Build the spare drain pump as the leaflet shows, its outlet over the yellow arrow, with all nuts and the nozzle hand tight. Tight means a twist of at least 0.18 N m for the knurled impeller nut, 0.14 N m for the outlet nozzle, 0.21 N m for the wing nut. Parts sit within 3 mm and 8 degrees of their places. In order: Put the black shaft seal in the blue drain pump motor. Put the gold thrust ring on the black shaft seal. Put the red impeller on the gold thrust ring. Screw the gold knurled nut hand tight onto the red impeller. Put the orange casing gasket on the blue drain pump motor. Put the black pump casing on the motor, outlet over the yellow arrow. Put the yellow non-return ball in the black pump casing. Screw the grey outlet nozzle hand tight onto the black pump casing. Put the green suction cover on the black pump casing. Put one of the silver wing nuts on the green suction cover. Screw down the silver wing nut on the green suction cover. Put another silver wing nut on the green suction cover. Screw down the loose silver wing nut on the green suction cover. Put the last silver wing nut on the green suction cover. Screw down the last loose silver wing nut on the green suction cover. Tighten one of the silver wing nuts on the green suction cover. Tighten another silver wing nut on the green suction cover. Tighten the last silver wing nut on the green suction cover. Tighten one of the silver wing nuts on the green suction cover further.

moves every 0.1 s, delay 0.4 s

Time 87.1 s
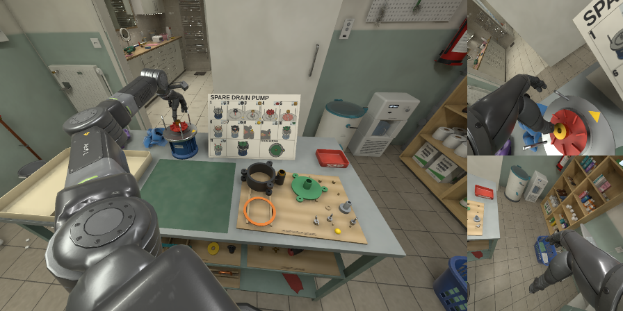C541 R624529229500600500572500569096t515488623i521606624m504606625r487607622l472604602e587506139 L436597433498600500485499401080t506499624i524404626m506404626r490460566l479461559e417556334 E545540

L492499489t505511499
L488499494t500509499
L487500500t498508499
L489500505t492505499
L492499510t489501500
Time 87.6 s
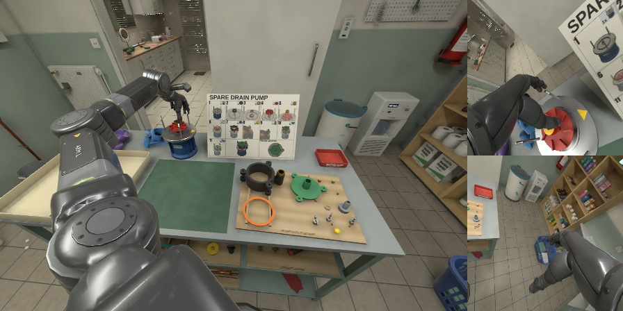C541 R624530229500600500572500569096t515488623i521606624m504606625r487607622l472604602e587506139 L438597429498600500485500401077t524496625i524404626m506404626r490460566l479461559e412555331 E545540

L496499513t488496501
L502499514t486491502
L508499513t487485503
L514501510t493483502
L517501504t501485502
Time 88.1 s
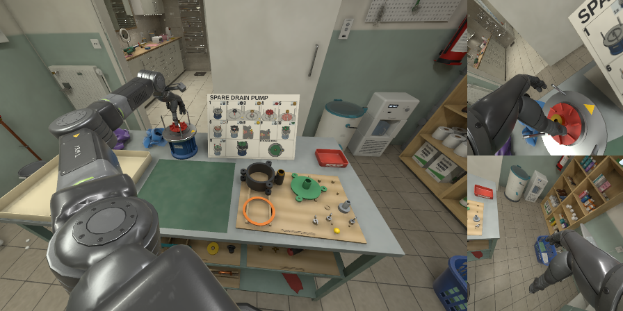C541 R623529229500600500572500569096t515488623i521606624m504606625r487607622l472604602e587506140 L434598430499600499486499401095t527514622i524404626m506404626r490460566l479461559e412555331 E545540

L516499496t506488502
L513498490t510493502
L508499486t511498502
L504499486t516506502
L498501488t516515501
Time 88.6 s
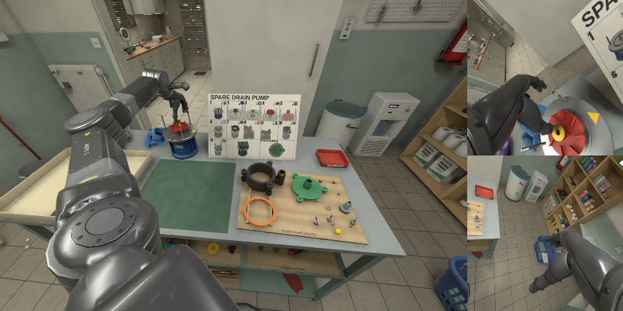C541 R624529229500600500572500569096t515488623i521606624m504606625r487607622l472604602e587505139 L437598433498600500485499401080t503499623i524404626m506404626r490460566l479461559e417556333 E545540

L493501491t514524500
L489502495t512530499
L488503499t507536498
L490503504t500539496
L492502507t496540494
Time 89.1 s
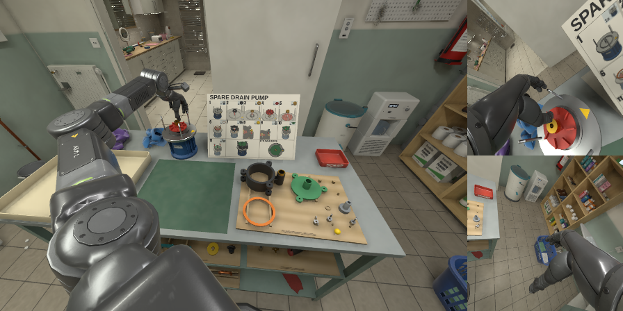C541 R624529229500600500572500569096t515488623i521606624m504606625r487607622l472604602e587506139 L437597429499600501485500401058t515477624i524404626m506404626r490460566l479461559e411555329 E545540

L496501507t489533492
L501500506t486524493
L506499502t483512496
L509499499t484502499
L510499495t484495501
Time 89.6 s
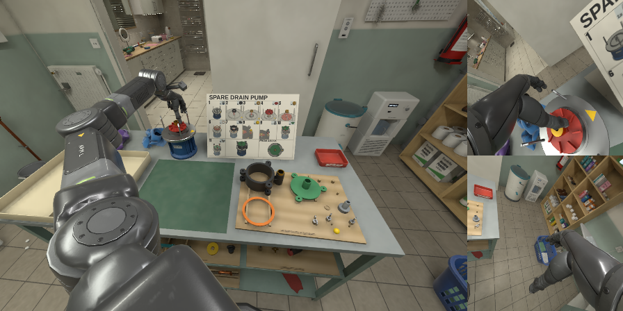C541 R623530229500600500572500569096t515488623i521606624m504606625r487607622l472604602e586505139 L435598432499600499486499401089t537508623i524404626m506404626r490460566l479461559e413556332 E545540

L509499491t486490503
L504499489t490488503
L499499489t495489503
L494499491t496490501
L491499495t498492501
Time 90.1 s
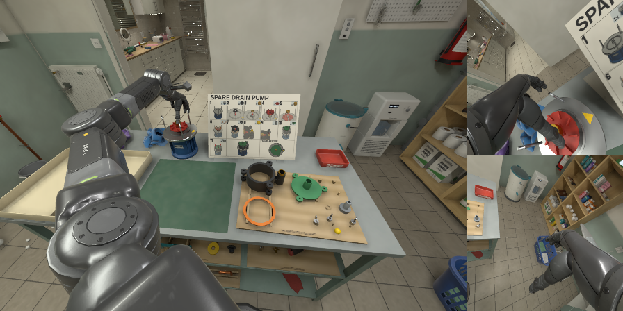C541 R624529229500600500572500569096t515488623i521606624m504606625r487607622l472604602e587505140 L439598432498600500486500401096t516524617i524404626m506404626r490460566l479461559e416556333 E545540

L490499501t499493500
L491500505t500497500
L495499509t502494501
L500499512t501497501
L505499511t506494504
